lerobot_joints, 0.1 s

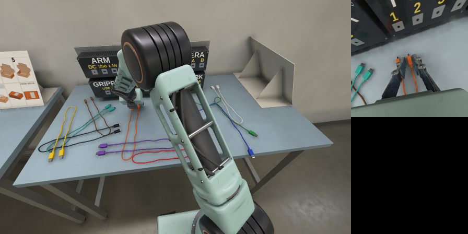R joints -30 38 -1 94 -46 25 71, 653 248 24, 57 -4 -82, -6 -100 0, 24. Torso joints 270. Base. Head -8 45. Camera -1 123 559, 70 -10 -71, -14 -99 0
{"j1.pos": -29.6, "j2.pos": 37.6, "j3.pos": -0.6, "j4.pos": 93.9, "j5.pos": -46.1, "j6.pos": 25.2, "j7.pos": 71.1, "grip.pos": 17, "t1.pos": 269.9, "forward.pos": 0.0, "left.pos": 0.0, "turn_left.pos": 0.0, "pan.pos": -8.0, "tilt.pos": 45.1}

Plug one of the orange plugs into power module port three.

{"j1.pos": -29.3, "j2.pos": 37.8, "j3.pos": -0.2, "j4.pos": 94.0, "j5.pos": -45.7, "j6.pos": 25.4, "j7.pos": 70.6, "grip.pos": 17, "t1.pos": 269.5, "forward.pos": 0.2, "left.pos": 0.0, "turn_left.pos": 0.0, "pan.pos": -8.0, "tilt.pos": 45.2}
